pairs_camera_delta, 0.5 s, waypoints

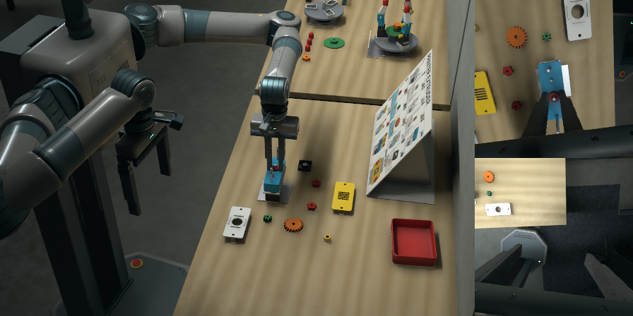R -190 68 1476, 5 78 63, -40 59 -70, 128. L 109 22 1933, 5 78 63, -98 -10 19, 21. Base. Camera 1333, -5 -78 -63

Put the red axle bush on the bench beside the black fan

R: rotation rx=+0.1 ry=+0.0 rz=+0.0 | L: position x=-1 y=-20 z=-17 rotation rx=+0.0 ry=+0.0 rz=-0.2 grip=-12 | base forward=+0 left=+0 turn_left=+0.0
